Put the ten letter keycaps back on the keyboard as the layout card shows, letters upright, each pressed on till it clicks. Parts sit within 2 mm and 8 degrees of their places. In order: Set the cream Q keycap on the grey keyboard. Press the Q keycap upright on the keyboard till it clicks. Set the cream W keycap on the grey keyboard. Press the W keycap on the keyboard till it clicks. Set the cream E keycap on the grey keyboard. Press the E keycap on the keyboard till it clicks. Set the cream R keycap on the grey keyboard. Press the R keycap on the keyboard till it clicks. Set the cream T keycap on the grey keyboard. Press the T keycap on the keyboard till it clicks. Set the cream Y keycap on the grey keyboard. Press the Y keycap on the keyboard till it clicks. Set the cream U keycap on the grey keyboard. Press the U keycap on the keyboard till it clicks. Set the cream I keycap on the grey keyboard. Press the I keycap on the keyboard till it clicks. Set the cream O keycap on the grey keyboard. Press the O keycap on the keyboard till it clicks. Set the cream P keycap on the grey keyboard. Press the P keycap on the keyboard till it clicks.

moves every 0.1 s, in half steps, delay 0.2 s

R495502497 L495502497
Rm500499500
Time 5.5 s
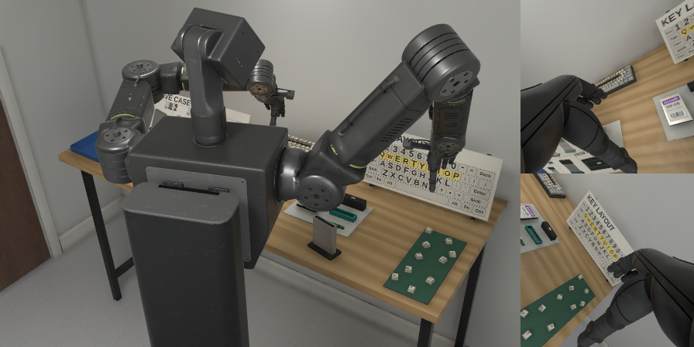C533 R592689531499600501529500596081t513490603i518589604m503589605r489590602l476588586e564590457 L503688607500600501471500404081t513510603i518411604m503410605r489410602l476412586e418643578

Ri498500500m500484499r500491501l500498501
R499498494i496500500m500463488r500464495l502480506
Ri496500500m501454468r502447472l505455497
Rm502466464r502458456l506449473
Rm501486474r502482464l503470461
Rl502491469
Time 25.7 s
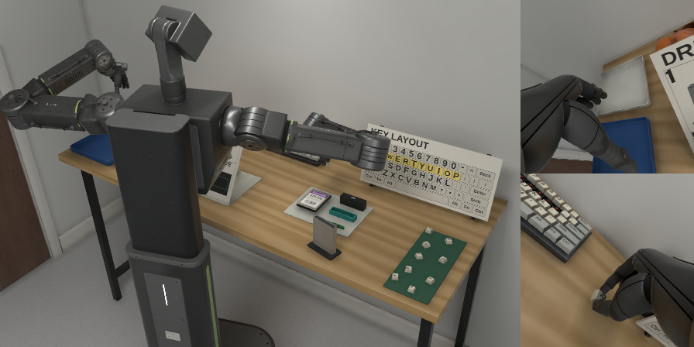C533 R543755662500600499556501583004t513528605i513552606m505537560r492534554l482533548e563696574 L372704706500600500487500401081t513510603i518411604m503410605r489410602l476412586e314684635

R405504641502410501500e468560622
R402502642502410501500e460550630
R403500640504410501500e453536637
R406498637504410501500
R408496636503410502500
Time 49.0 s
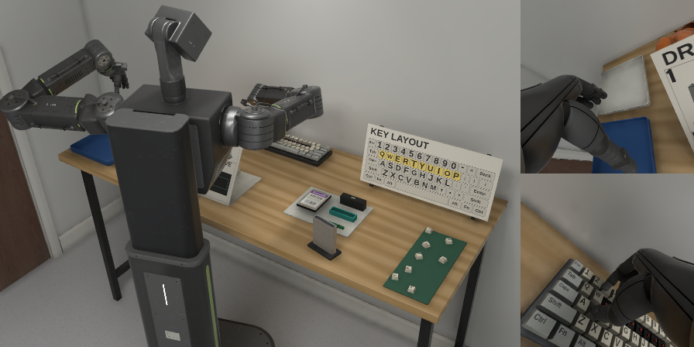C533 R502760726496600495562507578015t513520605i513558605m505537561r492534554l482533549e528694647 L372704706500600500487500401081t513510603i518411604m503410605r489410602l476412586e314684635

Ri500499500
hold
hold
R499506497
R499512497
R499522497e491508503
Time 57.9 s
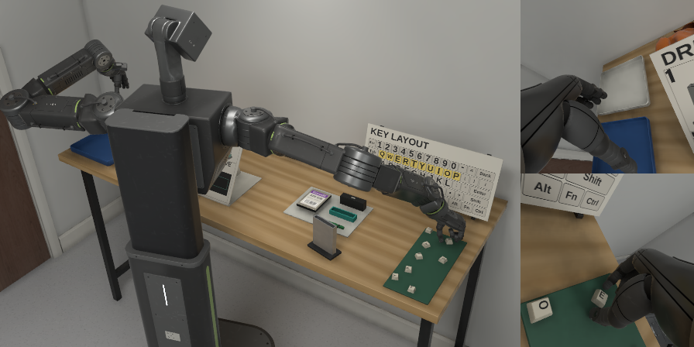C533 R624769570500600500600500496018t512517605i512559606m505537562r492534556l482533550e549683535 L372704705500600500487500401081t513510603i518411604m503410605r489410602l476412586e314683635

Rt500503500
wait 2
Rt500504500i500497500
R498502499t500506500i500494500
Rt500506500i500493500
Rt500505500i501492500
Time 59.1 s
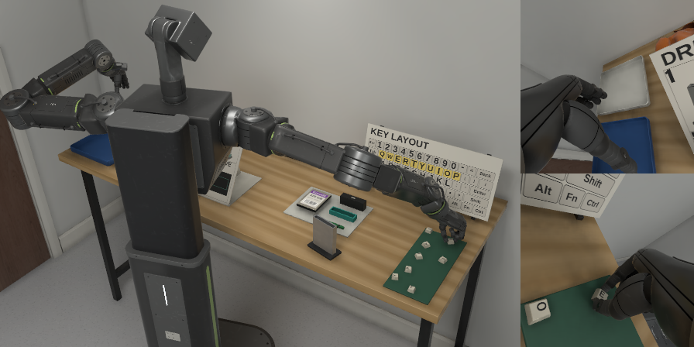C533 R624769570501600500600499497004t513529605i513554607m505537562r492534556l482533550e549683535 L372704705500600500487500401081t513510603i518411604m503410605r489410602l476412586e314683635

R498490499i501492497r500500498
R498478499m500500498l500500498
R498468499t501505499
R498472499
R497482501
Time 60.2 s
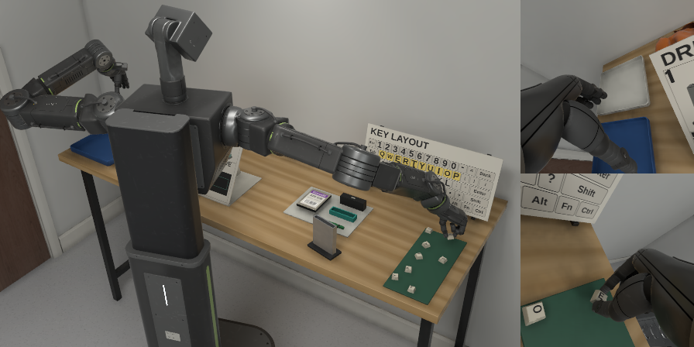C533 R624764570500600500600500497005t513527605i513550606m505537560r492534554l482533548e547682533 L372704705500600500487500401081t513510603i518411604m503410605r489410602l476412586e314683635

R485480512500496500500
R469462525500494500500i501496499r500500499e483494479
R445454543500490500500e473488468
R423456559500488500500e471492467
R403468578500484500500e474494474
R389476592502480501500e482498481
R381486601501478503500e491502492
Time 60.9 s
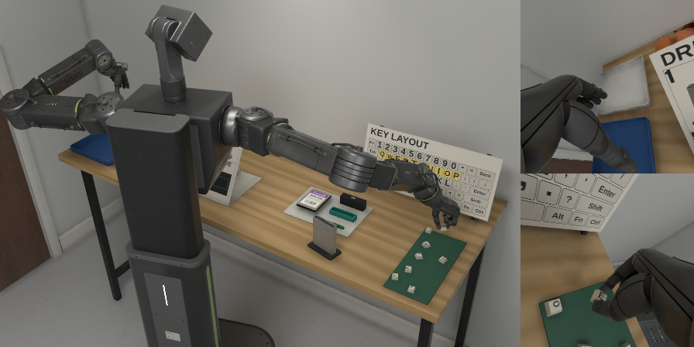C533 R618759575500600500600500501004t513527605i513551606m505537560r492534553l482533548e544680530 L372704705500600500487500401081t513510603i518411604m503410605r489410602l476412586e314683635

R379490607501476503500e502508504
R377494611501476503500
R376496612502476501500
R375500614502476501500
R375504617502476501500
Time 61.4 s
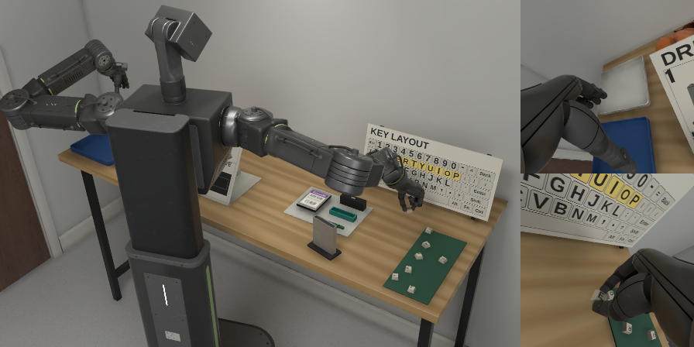C533 R594755596500600499599500516004t513527605i514551606m505537560r492534553l482533548e543681529 L372704705500600500487500401081t513510603i518411604m503410605r489410602l476412586e314683635

R378506621502476501500
R379506622501476503500
R384502625501476503500
R386500626499476502500
R392498628500476500500
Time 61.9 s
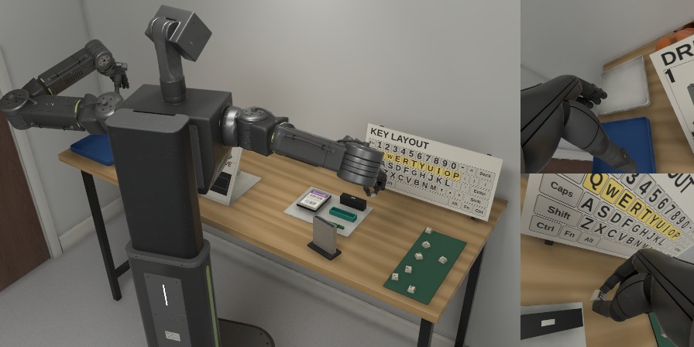C533 R573756616500600500596500530004t513527605i514551606m505537560r492534553l482533548e552682539 L372704705500600500487500401081t513510603i518411604m503410605r489410602l476412586e314683635

R398498629500476500500
R403498633502476501500
R406498637502476501500e526498680
R406498639502476501500e509494683
R407496642500476500500
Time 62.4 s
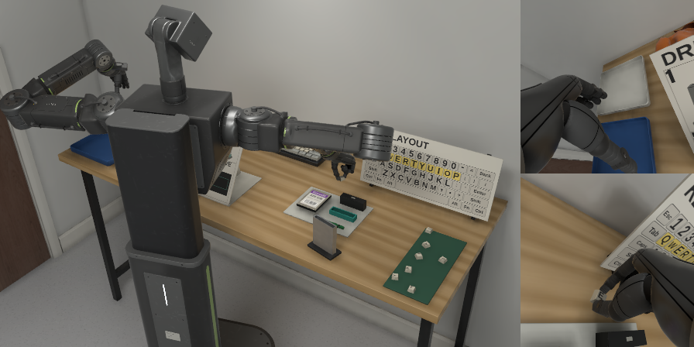C533 R553756641500600499590500544004t513527605i514551606m505537560r492534553l482533548e564684568 L372704706500600500487500401081t513510603i518411604m503410605r489410602l476412586e314683635

R408496643500476500500
R409496646502476501500e460484674
R413496646502476501500e448480662
R417494644502476501500e440478650
R421492642502478501500
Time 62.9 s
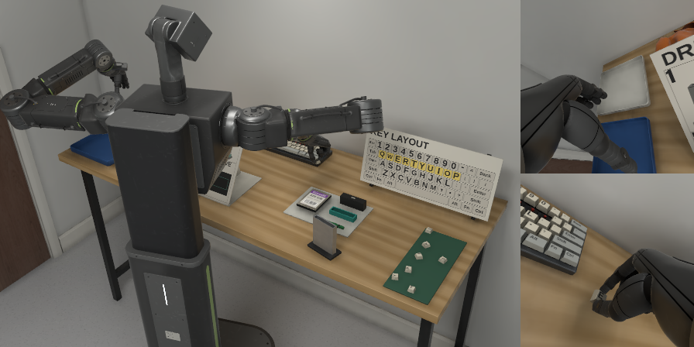C533 R536756668500600499582501558004t513527605i514551606m505537560r492534553l482533548e563683602 L372704706500600500487500401081t513510603i518411604m503410605r489410602l476412586e314683635

R424492641502478501500
R426494645503478499500
R428498646503476499500
R428500642503476499500e410514597
R434504629502478501500e411514585
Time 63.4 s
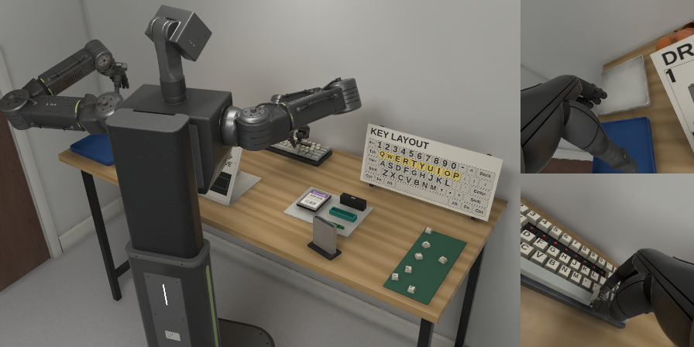C533 R520756696500600499572501569004t513527605i514551606m505537560r492534553l482533548e550681629 L372704706500600500487500401081t513510603i518411604m503410605r489410602l476412586e314684635

R446508611503482502500e419518569
R460514586503486502500e438534548
R476520558504490501500
R488522533
R497518515
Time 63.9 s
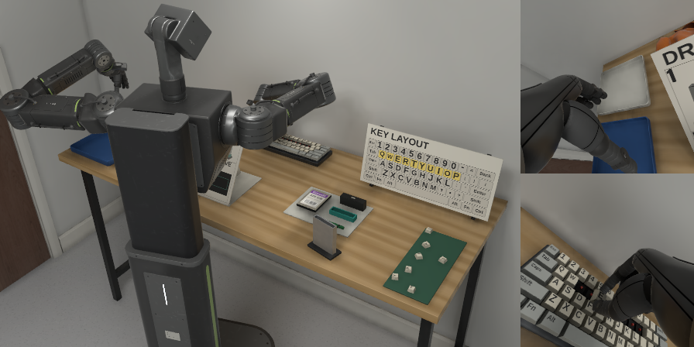C533 R508757721500600499562501578004t513527605i514551606m505537560r492534553l482533548e534684644 L372704706500600500487500401081t513510603i518411604m503410605r489410602l476412586e314683635

hold
hold
hold
hold
hold
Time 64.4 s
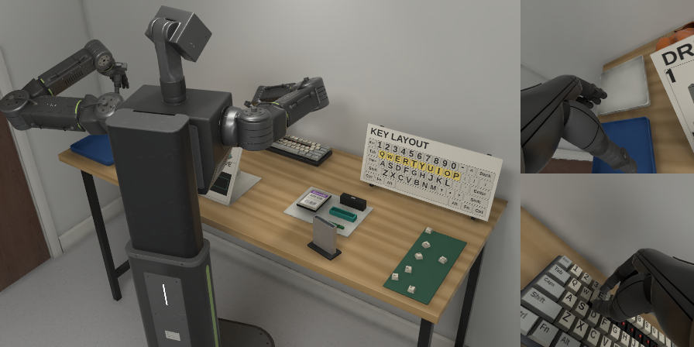C533 R506760725500600500560500580004t513527605i514551606m505537560r492534553l482533548e531688647 L372704706500600500487500401081t513510603i518411604m503410605r489410602l476412586e314684635

hold
R502498497
R503498495
hold
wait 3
R502506497500504500500
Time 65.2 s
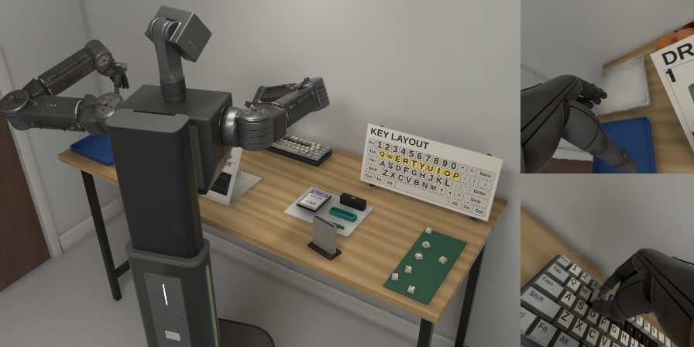C533 R506760725500600500561500580004t513527605i514551606m505537560r492534553l482533548e531688646 L372704706500600500487500401081t513510603i518411604m503410605r489410602l476412586e314684635

R505514496500506500500
hold
R503508495500504500500
R502502497
hold
hold
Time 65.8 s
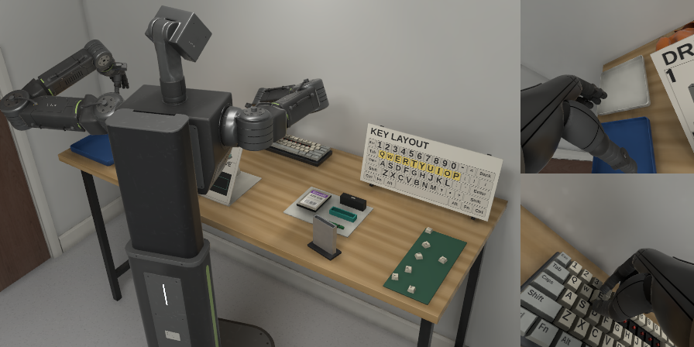C533 R507762725500600500563500578004t513527605i514551606m505537560r492534553l482533548e530689647 L372704706500600500487500401081t513510603i518411604m503410605r489410602l476412586e314684635

Rt501503499i500497499
Rt500501500i500499500
Rt500499500i500501500
Rt500499500i500502500
Rt500498500i500503500
Rt500498500i500503500
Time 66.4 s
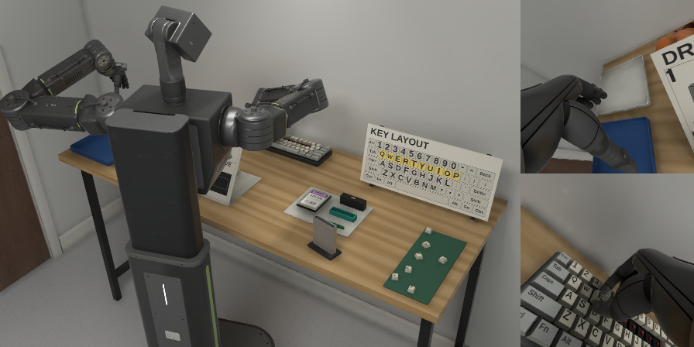C533 R507762725500600500563500578005t513526605i513551606m505537560r492534553l482533548e530689647 L372704706500600500487500401081t513510603i518411604m503410605r489410602l476412586e314684635

Rt500495500i499508500
Rt500493499i499511499m500500501r500500501l500500501
Rt500493499i499510499r500500502
Rt500497499m500500502l500500501
Rt500501500i500499500l501500501
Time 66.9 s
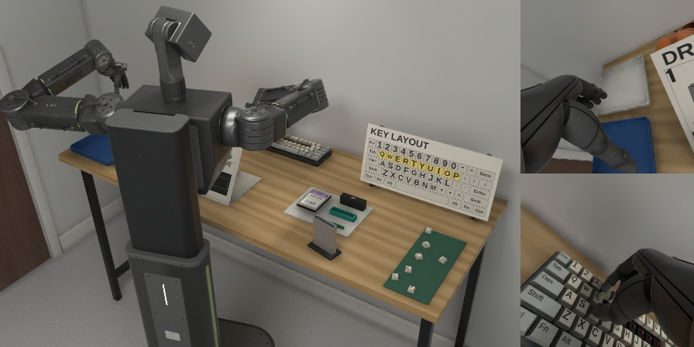C533 R507762725500600500563500578016t513520605i513559605m505537561r492534554l482533549e530689647 L372704706500600500487500401081t513510603i518411604m503410605r489410602l476412586e314684635

Ri500497500r500500501
hold
R500492493495500504500i500498500
R496486488490500508500
R490484482484500513500
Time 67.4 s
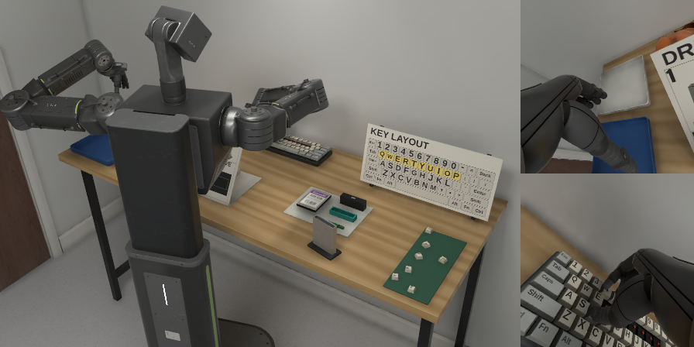C533 R507762725500600500563500578017t513519604i513560605m505537562r492534555l482533550e530689647 L372704706500600500487500401081t513510603i518411604m503410605r489410602l476412586e314684635

R487486477480500516500
R489490481484500513500
R493494486
hold
hold
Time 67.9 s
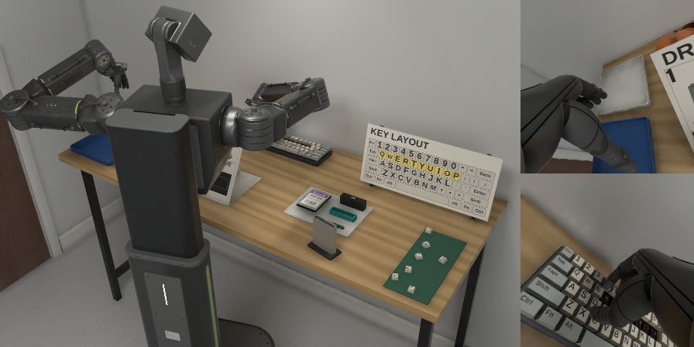C533 R505760722493599491562512577016t513520604i513559605m505537562r492534555l482533550e531688646 L372704706500600500487500401081t513510603i518411604m503410605r489410602l476412586e314684635

hold
hold
R501504498
R499510497
R498516499
R499520497
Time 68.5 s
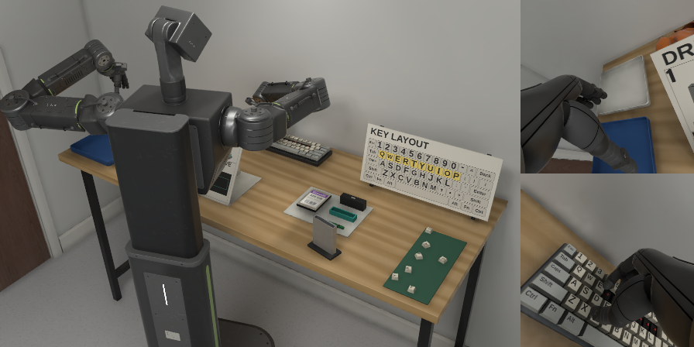C533 R504760721491599489562514577016t513520604i513559605m505537562r492534555l482533550e532688646 L372704706500600500487500401081t513510603i518411604m503410605r489410602l476412586e314684635

R501516498
hold
hold
Ri500501501
hold
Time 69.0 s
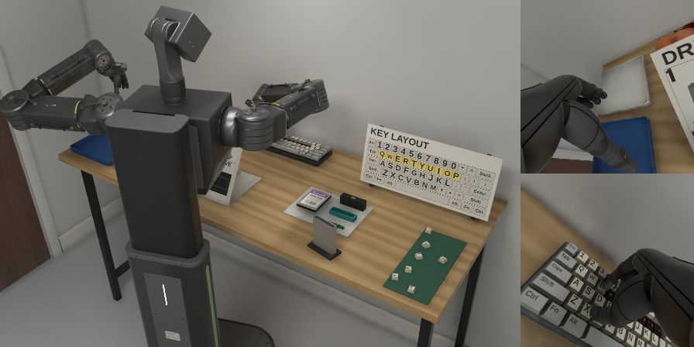C533 R504762721491599490562513577015t513520604i513558604m505537562r492534555l482533550e531689646 L372704705500600500487500401081t513510603i518411604m503410605r489410602l476412586e314684635

Ri499502502
R499508494500500500500i499503502
R497498493505500496500
R499488490510500492500i500504501e507484497
R507478478515502488500
R520470463516506487500
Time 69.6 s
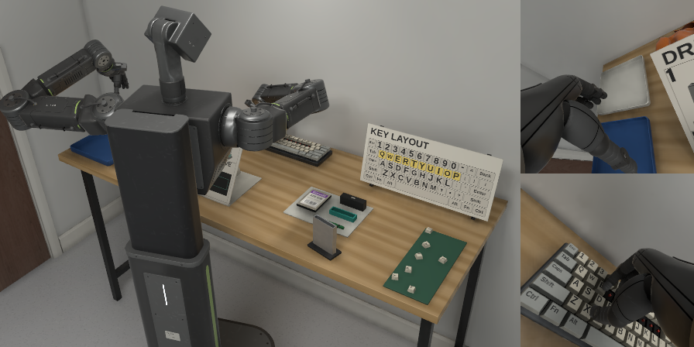C533 R504761721493599491563511577015t513520604i512558606m505537562r492534555l482533550e531689646 L372705705500600500487500401081t513510603i518411604m503410605r489410602l476412586e314684635

R536470435512510489500i500499499
R549474410507514493500e562474450
R566482385502518497500e574458434 Le501496503
R581488366501520498500e582460420
R590492356500522500500e585466403 Le499500502
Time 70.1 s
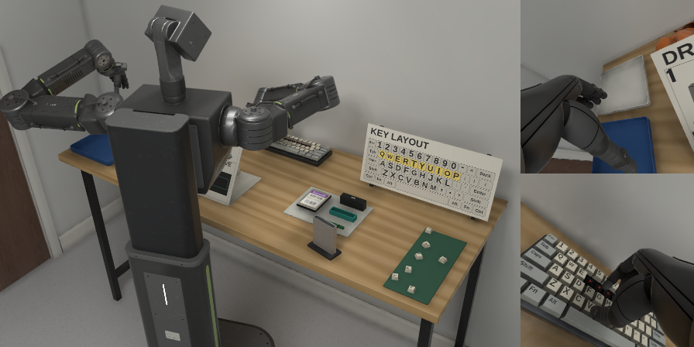C533 R509757712500600500567500574016t513520604i513559605m505537562r492534555l482533550e538685641 L372704706500600500487500401081t513510603i518411604m503410605r489410602l476412586e314684635

R592494350499524502500
R591496347497524501500
R589498346497524501500
R588498347497524501500e562500359 Le499498502
R590498348497524501500e552502348
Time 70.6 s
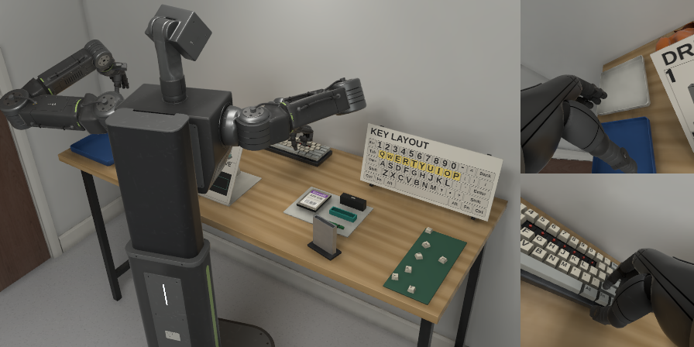C533 R526755685500600501577500564016t513520604i513559605m505537562r492534555l482533550e554679622 L372704706500600500487500401081t513510603i518411604m503410605r489410602l476412586e314683635

R589500350497526501500e541512336
R589502350498526499500e528520327
R588504352498530499500
R589504353498534499500
R590502356500542500500
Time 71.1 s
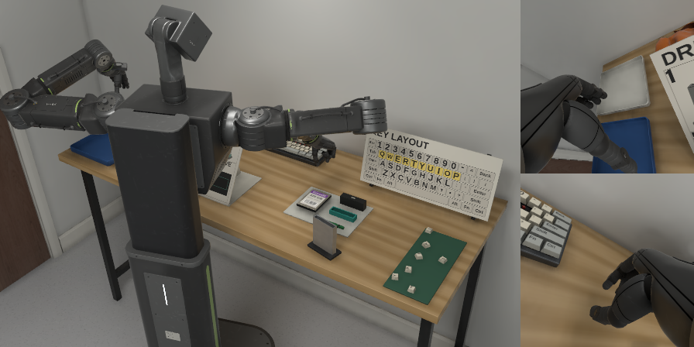C533 R543755657500600500586500551016t513520604i513559605m505537562r492534555l482533550e565680593 L372704706500600500487500401081t513510603i518411604m503410605r489410602l476412586e314683635

R594500356500550500500
R596498355498558499500e461498355 Le499500502
R598498354498566499500e460482378
R596498355498576499500e464460409 Le499500502
R595498359498582499500e469448434 Le499500502
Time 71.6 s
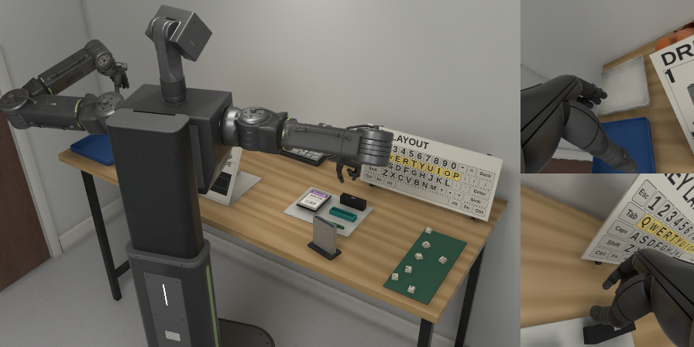C533 R561755630499600501597500523016t513520604i513559605m505537562r492534555l482533550e562684559 L372704705500600500487500401081t513510603i518411604m503410605r489410602l476412586e314683635

R593496362498588499500e474446452
R592496367498590499500e478450464
R593496370498590499500e482454476
R595498371498590499500e487454487
R595500371498590499500e495452504
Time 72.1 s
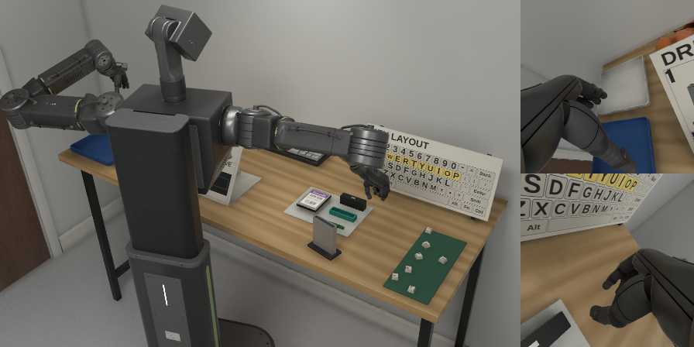C533 R579755604499600501595501469016t513520604i513559605m505537562r492534555l482533550e555675545 L372704705500600500487500401081t513510603i518411604m503410605r489410602l476412586e314683635

R595502371498590499500e502456516
R591506376498588499500e509460527
R585510386499582497500e512472532
R573524404499570497500e517494535
R558536423499556497500
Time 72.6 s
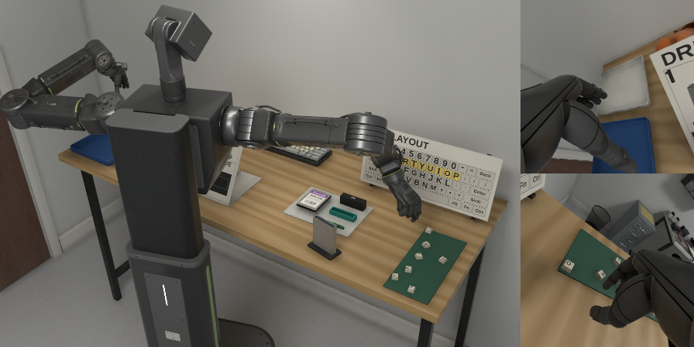C533 R596756579499600500562501422016t513520604i513559605m505537562r492534555l482533550e554667544 L372704705500600500487500401081t513510603i518411604m503410605r489410602l476412586e314683635

R540546447498538499500
R525546466498524499500
R513534480
hold
hold
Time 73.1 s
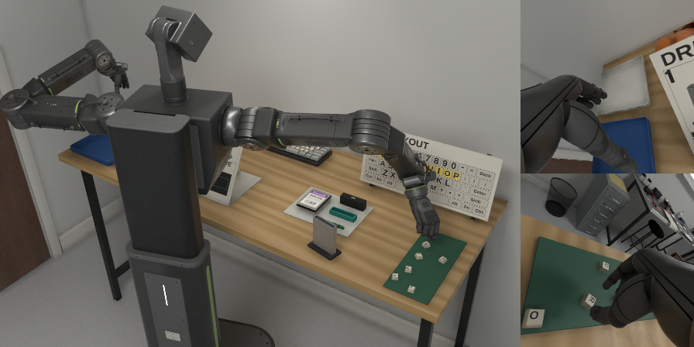C533 R606764566500600500535500406016t513520604i513559605m505537562r492534555l482533550e557669551 L372704705500600500487500401081t513510603i518411604m503410605r489410602l476412586e314683635

hold
hold
R498500499
hold
R496500499
R494500501
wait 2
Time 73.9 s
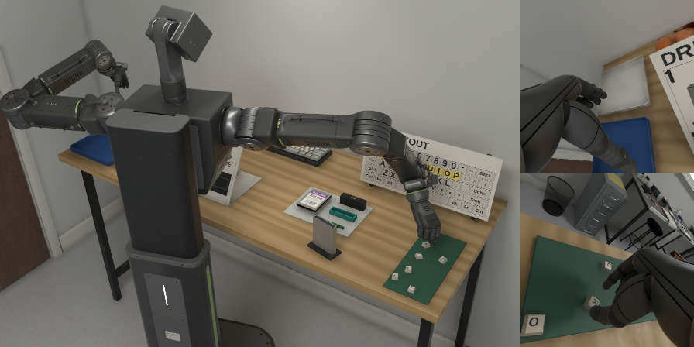C533 R607765566500600499534499406016t513520604i513559605m505537562r492534555l482533550e558670551 L372704705500600500487500401081t513510603i518411604m503410605r489410602l476412586e314683635

hold
hold
R499510502502498501500
R501522503502496501500
R501526503
R502522501
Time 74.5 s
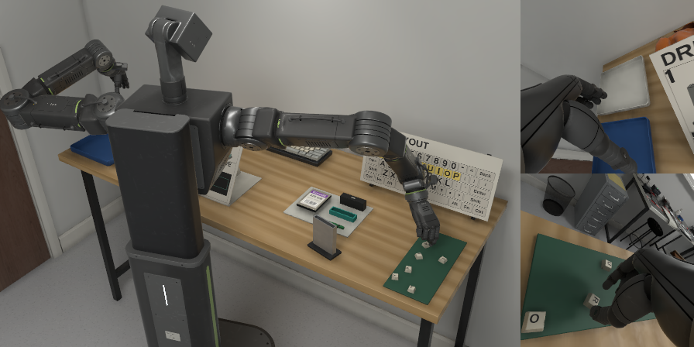C533 R606766566500600500534500406016t513520604i513559605m505537562r492534555l482533550e558670551 L372704705500600500487500401081t513510603i518411604m503410605r489410602l476412586e314683635

R500514500
hold
hold
hold
Rt500505500i500495500
R498502499501500498500
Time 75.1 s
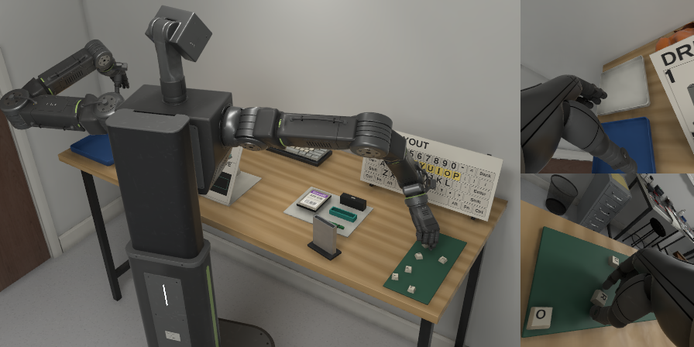C533 R606769567500600500536500407016t513520604i513559605m505537562r492534555l482533550e559672553 L372704705500600500487500401081t513510603i518411604m503410605r489410602l476412586e314683635

hold
R497502501t500504500i500494500
Ri500493500
Rt500504500i501492499
Rt500504500i501490499
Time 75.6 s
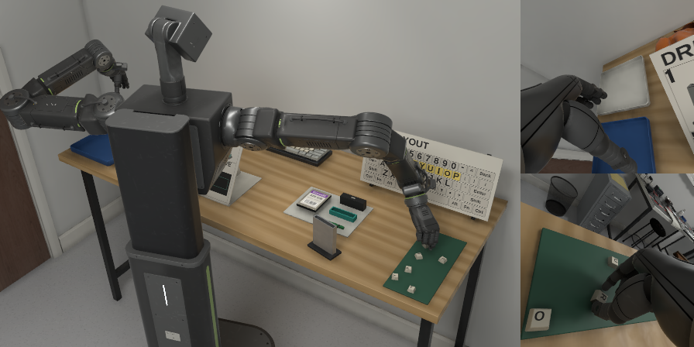C533 R607769566501600500536500407009t513526604i513557606m505537562r492534555l482533550e559672553 L372704705500600500487500401081t513510603i518411604m503410605r489410602l476412586e314683635

R499502502t500504500i501490499
R499496502t500502500i501491499
R499490502t500502499i501493498r500500499
R499478502m500500499l500500499
R500466500m500500498r500500498
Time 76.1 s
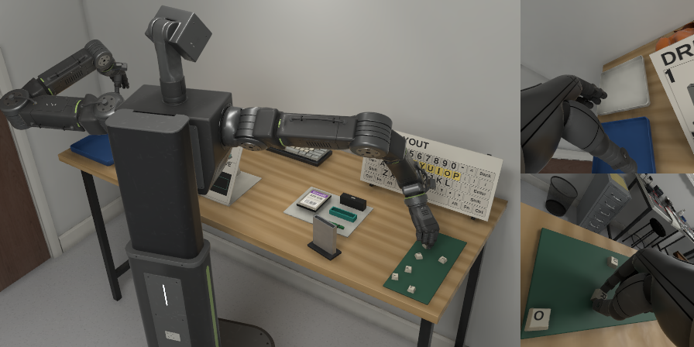C533 R606769566500600500536500407004t513528605i513552607m505537562r492534555l482533550e559671553 L372704705500600500487500401081t513510603i518411604m503410605r489410602l476412586e314683635

R498470499i500497499l500500499
R498480499
hold
hold
hold
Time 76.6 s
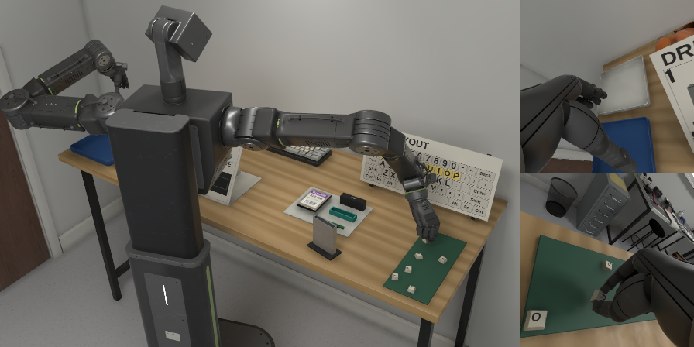C533 R606764567500600500536500407005t513527605i513551606m505537560r492534554l482533549e558669551 L372704705500600500487500401081t513510603i518411604m503410605r489410602l476412586e314683635

hold
R488478511500490500500
R475460527500480500500
R456452552500462500500
R440456573500448500500
R425468596500434500500
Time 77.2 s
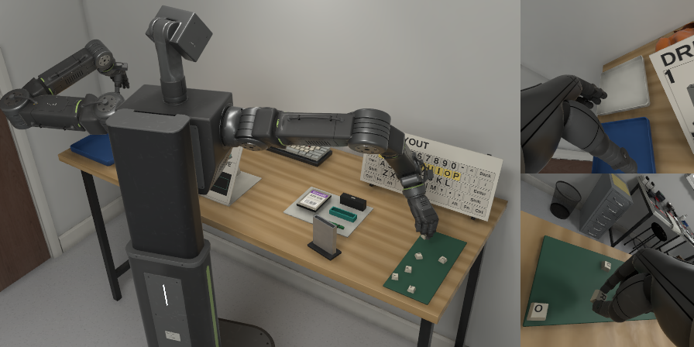C533 R605761569500600500541500409004t513527605i513551606m505537560r492534554l482533549e557667550 L372704705500600500487500401081t513510603i518411604m503410605r489410602l476412586e314683635

R413478610499422502500
R407488620499416502500
R403494623502412501500
R400496626502410501500
R400498626502410501500
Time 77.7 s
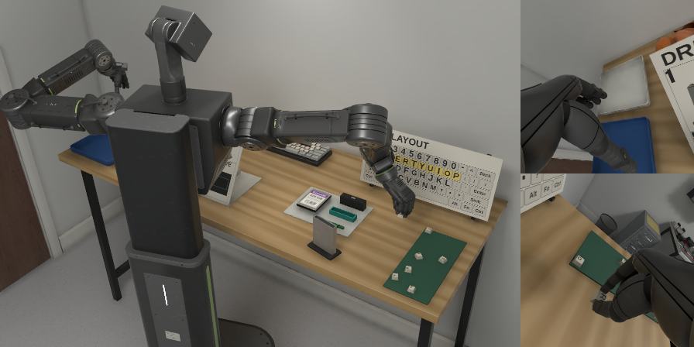C533 R590756588500600499577499436004t513527605i513551606m505537560r492534554l482533549e555663548 L372704705500600500487500401081t513510603i518411604m503410605r489410602l476412586e314683635

R401498629502410501500
R403500630502410501500
R407500630502410501500
R409500632502408501500
R412500631502408501500
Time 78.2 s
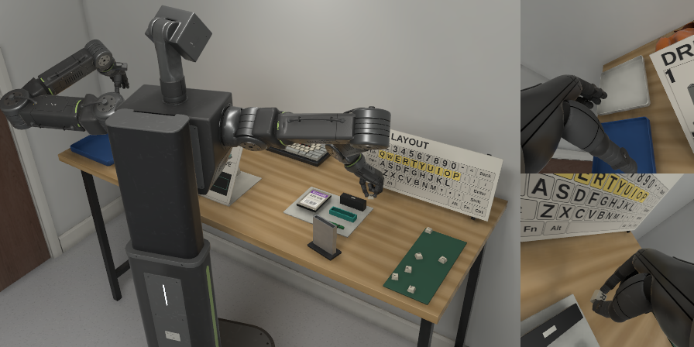C533 R572755613500600499600500490004t513527605i513551606m505537560r492534554l482533549e558667553 L372704705500600500487500401081t513510603i518411604m503410605r489410602l476412586e314683635

R412502631502408501500
R414502630502410501500
R416500631502410501500
R418500633502410501500
R420500632503410499500
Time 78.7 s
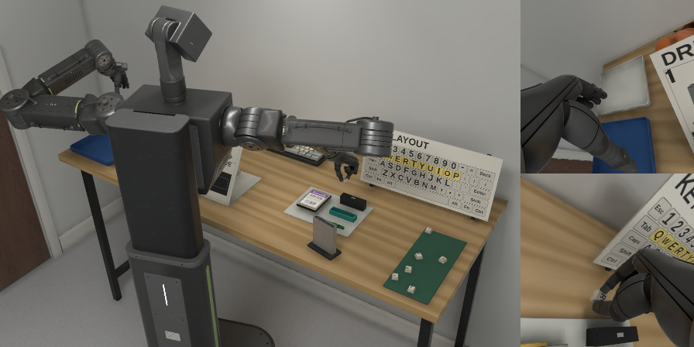C533 R555756638500600499588501548004t513527605i513551606m505537560r492534554l482533549e562679562 L372704706500600500487500401081t513510603i518411604m503410605r489410602l476412586e314683635

R424498634504410501500e503564576
R426498635503408502500e500558584
R427496634502408501500
R425498633502408501500
R426498631503410499500
